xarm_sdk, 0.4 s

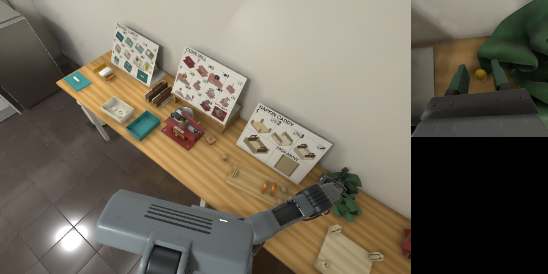R 523 -503 31, 64 -22 -73, -33 -94 0, 46. Base. Camera -52 133 1121, 52 7 -85, 22 -97 5
arm.set_servo_cartesian([523.3, -503.3, 30.8, -179.8, -42.9, -19.3])
arm.set_gripper_position(417)
base.move(0.0, 0.0, 0.0)

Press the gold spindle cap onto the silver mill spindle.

arm.set_servo_cartesian([523.5, -502.9, 24.4, -179.9, -42.9, -19.3])
